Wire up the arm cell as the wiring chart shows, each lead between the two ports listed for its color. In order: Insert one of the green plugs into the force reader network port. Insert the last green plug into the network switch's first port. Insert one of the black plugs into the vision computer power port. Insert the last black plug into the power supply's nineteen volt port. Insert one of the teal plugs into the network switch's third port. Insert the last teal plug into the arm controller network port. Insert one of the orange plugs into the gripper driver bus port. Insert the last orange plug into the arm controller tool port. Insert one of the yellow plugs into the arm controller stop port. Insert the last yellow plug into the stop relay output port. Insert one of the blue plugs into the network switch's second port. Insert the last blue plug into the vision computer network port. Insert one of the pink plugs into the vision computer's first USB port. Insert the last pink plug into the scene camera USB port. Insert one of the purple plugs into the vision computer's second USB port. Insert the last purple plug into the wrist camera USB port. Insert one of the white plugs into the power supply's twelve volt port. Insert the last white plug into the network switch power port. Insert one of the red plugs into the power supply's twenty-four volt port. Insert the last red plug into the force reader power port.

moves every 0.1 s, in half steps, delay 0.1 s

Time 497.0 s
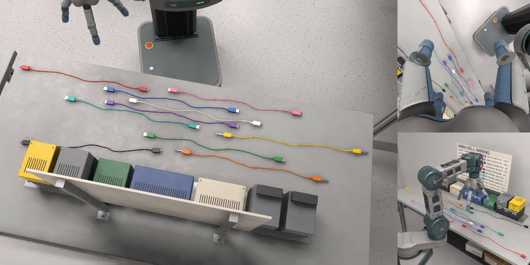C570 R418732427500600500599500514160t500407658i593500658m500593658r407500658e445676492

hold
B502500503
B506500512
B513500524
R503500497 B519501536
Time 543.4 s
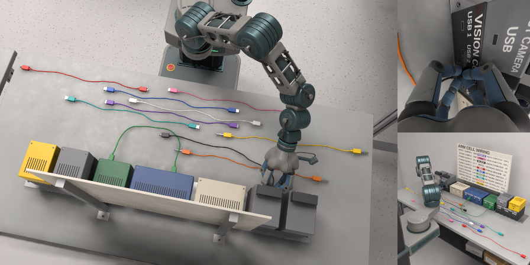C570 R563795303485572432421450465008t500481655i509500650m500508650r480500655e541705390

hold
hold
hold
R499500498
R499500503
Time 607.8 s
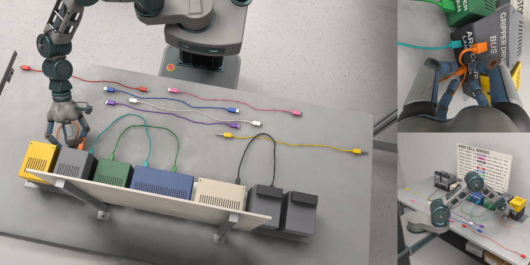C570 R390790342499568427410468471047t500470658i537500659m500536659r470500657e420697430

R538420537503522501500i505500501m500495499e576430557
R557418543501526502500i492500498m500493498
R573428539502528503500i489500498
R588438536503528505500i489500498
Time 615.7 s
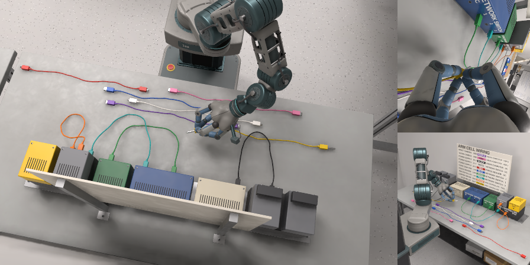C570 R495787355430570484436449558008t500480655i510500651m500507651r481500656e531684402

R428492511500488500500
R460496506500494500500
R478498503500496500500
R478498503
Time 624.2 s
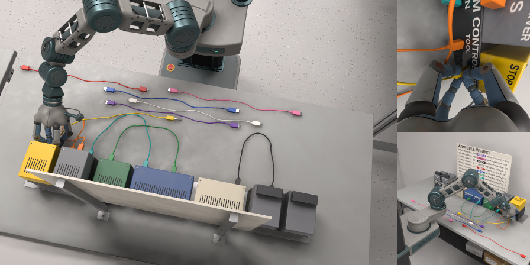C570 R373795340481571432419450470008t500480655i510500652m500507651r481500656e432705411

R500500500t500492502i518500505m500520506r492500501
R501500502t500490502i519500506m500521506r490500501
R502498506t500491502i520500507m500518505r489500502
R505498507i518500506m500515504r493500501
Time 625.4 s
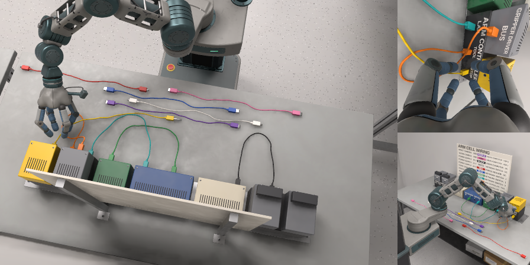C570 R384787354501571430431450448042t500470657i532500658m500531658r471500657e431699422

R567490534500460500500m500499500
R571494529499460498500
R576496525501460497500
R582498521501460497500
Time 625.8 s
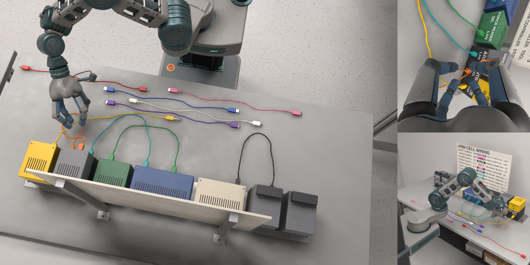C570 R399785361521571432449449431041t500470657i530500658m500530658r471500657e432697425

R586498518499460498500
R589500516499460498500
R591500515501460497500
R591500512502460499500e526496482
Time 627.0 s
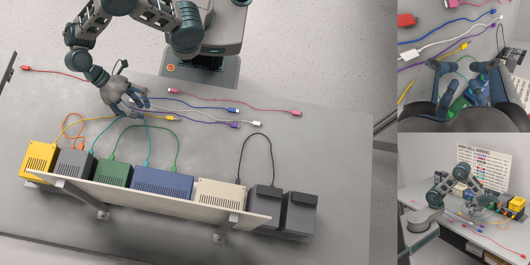C570 R452787371566570473519449416040t500470657i530500658m500530658r471500657e446694414

R556530503500468500500
R546534503500474500500
R534532501500482500500
R519520499500490500500
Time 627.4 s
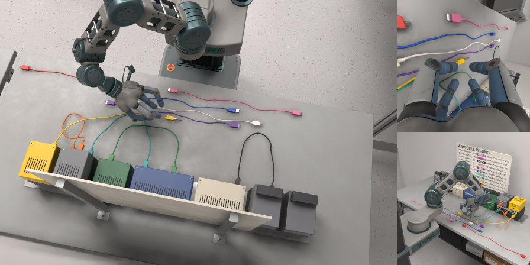C570 R463794372571569488537449422040t500470657i530500658m500530658r471500657e448697407

hold
hold
hold
R509504499
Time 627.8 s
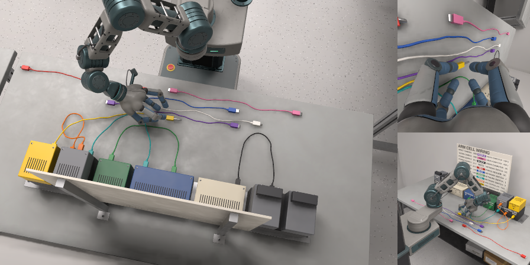C570 R465795372571569490539449423040t500470657i530500658m500530658r471500657e449697407

R520510498501500502500
R529516497
R532518497
R528520498
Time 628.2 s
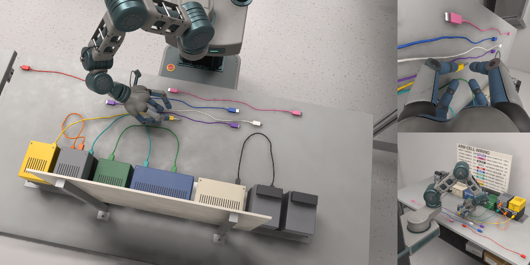C570 R470798372571570490539449423040t500470657i530500658m500530658r471500657e452697405

R520522498
R512520499
R506514498
hold
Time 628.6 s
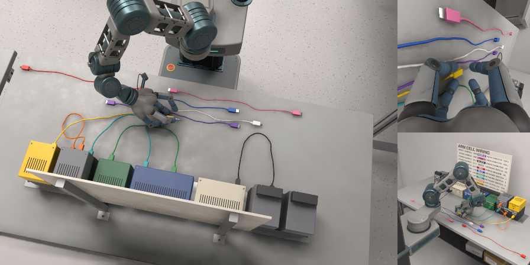C570 R473802372571570490539449423039t500472657i530500658m500530658r471500657e452699404

R503506498500502500500
Rt500503501i495500500m500494500r505500500
R502504499500500500500
Rt500502501i495500500m500494500r504500500
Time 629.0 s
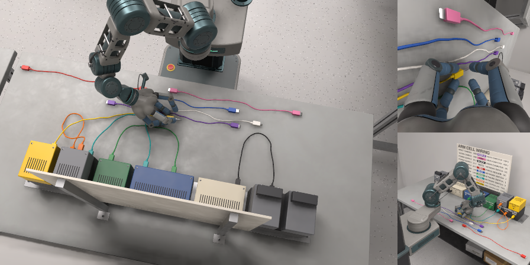C570 R473803372571570490539450422033t500475657i528500658m500527658r473500657e452699404

Rt500503501i495500500m500495500r505500500
Rt500499501i499500500m500499500r501500500
Rt500509496i484500493m500484493r516500493
Rt500519489i470500482m500470482r531500482
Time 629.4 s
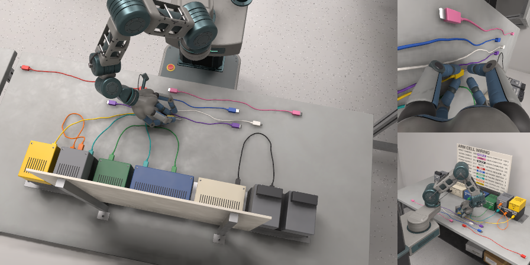C570 R473803372571570490539450423025t500478657i523500658m500522658r476500658e452699404

Rt500524487i466500478m500466477r536500477
Rt500521488i478500485m500478485r533500479
Rt500520489i481500487m500481487
Rt500519490i482500488m500482488r531500480
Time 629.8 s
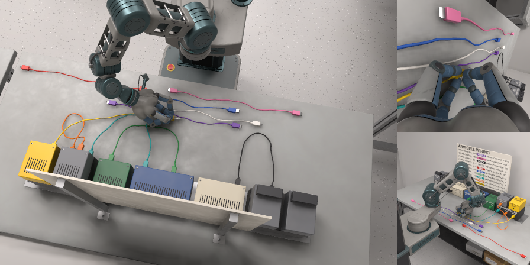C570 R474803371571570490539450423008t500481655i510500651m500508651r480500656e452699403

Rt500518490m500483488r530500481
Rt500518491i483500489m500484489r530500482
R499492498500504500500t500521488i478500485m500478484r535500477
R497478499500510500500t500523487i477500483m500477483r536500475
R492460498500516500500i476500483r537500475
R484446499500524500500
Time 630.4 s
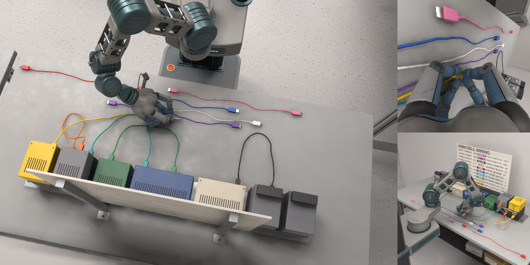C570 R473800371570570487535450421007t500481655i510500651m500508651r480500656e454695406

R472438498500530500500
R456434496499534498500
R444434493499536498500
R434438492500538500500
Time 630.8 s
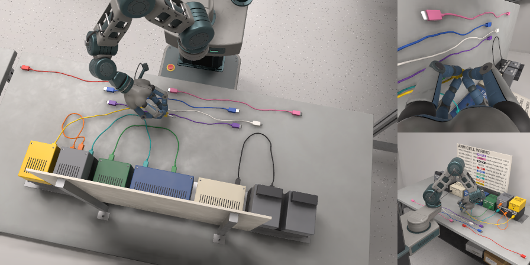C570 R465786370565570471516450415007t500481655i509500651m500508651r480500656e457688415

R427444492500538500500
R418450491499538498500
R410458489499538498500
R404466488499538498500
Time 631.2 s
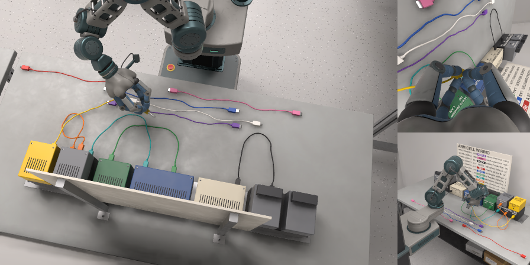C570 R449774367554571454492450414007t500481655i509500651m500508651r480500656e455685421

R402474488499538498500
R397484488498538501500
R394492488498536501500
R396498487500538500500
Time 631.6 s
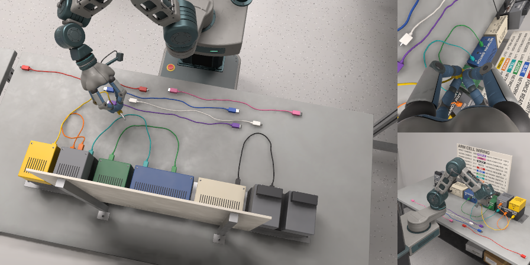C570 R427769364539571441468450419007t500481655i509500651m500508651r480500656e447686424

R397506488500538500500
R404510488498538501500
R410514489499540503500
R414518489499538503500
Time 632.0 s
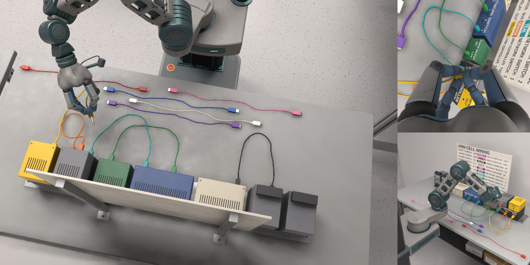C570 R404771362521571433447450431007t500481655i509500651m500508651r480500656e440689426

R420520487499538503500
R425522484501540502500e498516487
R438522477501538502500
R448522470499534503500
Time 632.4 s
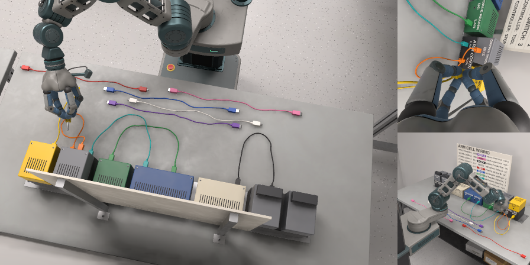C570 R387775358501571430430451449007t500481655i509500651m500508651r480500656e438693423

R460518467499530503500
R473514465501524502500
R487510470501516502500
hold
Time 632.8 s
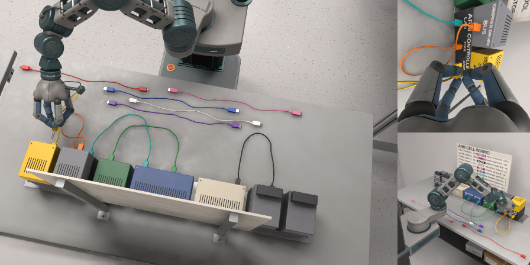C570 R379778351487571431421450463007t500481655i509500651m500508651r480500656e439694419

hold
R502498499
hold
R501502494
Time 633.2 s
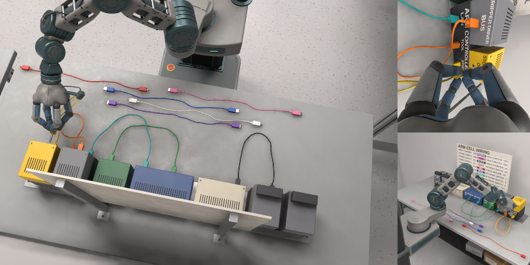C570 R379778350486571431421450465007t500481655i509500651m500508651r480500656e439694418

R499502488
R500502486
R498502487
R498500490
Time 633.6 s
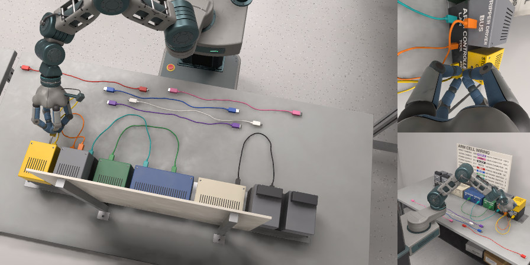C570 R378779348486571431421450465007t500481655i509500651m500508651r480500656e439695417

R497500492
R499500491
R499500491
R500500493
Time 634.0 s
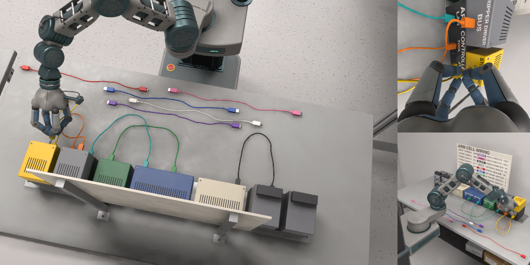C570 R378779346486571431421450465007t500481655i509500651m500508651r480500656e439695416

hold
R500500500500498500500
hold
hold
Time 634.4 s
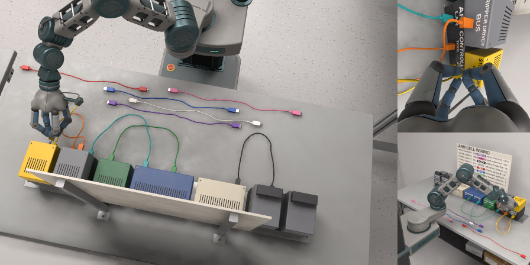C570 R378779345486571431421450464007t500482655i509500651m500508651r480500656e438696416

R500498493
R498500487
R497500485
R497500482
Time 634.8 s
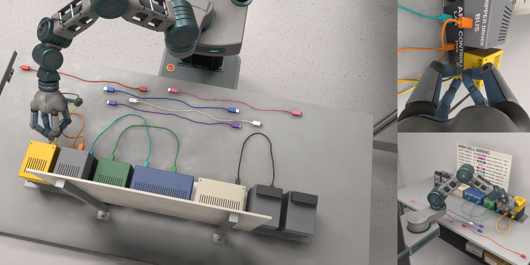C570 R377779344486571431421450464007t500482655i509500651m500508651r480500656e438696415

R497500478
R497502478
R497500478
R496502473
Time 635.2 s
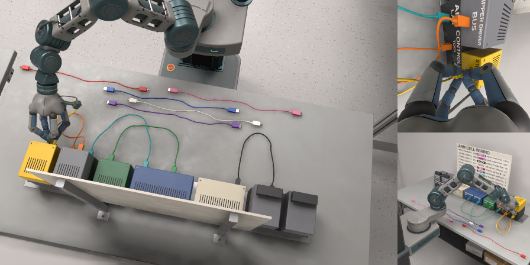C570 R377779342486572432421451464007t500481655i509500651m500508651r480500656e437697414

R496502469
R497502471
R498502480
R499502481
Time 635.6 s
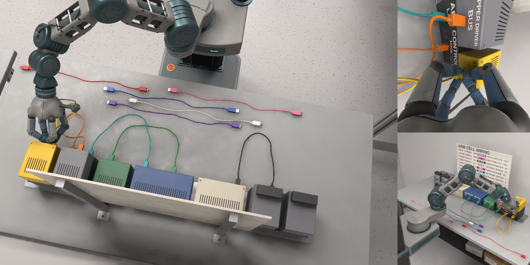C570 R376779339486572432421451464007t500481655i509500651m500508651r480500656e437698412

R501500487
R501500494
R502500499
R504500502
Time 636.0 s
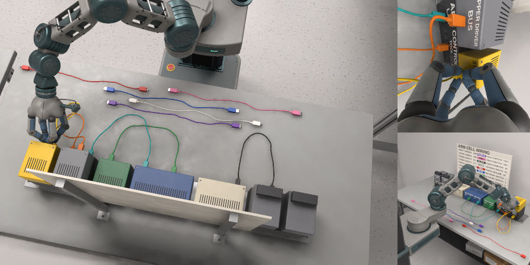C570 R376779340486572431421450464007t500482655i509500651m500508651r479500656e437697413

hold
R503500501
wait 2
R502500499t500511494i487500492m500488492r520500489
Rt500499500i499500500m500499500r499500500
